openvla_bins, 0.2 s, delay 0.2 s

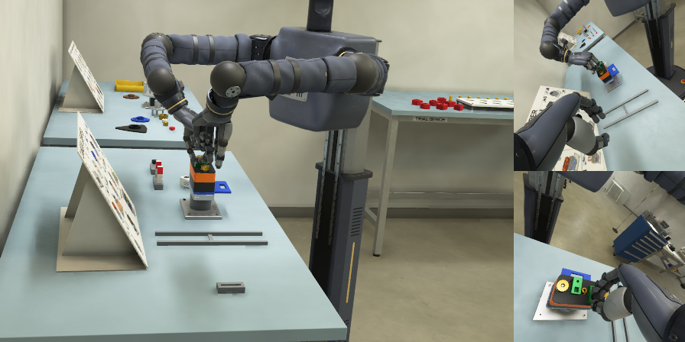R -157 -38 1910, -7 96 26, 98 12 -17, 8, tips 15 35 124, 24 59 126, 6 57 125, -10 41 64, -21 39 58. L -89 -25 1587, -8 96 27, 29 28 -91, 26, tips 14 -26 124, 24 -67 125, 6 -67 125, -10 -40 66, -22 -39 60. Base. Camera 1490, 8 -96 -27

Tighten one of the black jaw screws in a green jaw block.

128 128 128 124 190 146 0 128 130 126 127 126 127 128 126 127 128 128 127 128 128 128 128 128 128 128 128 128 70 128 128 128 128 128 128 128 128 128 128 128 128 128 128 128 128 128 128
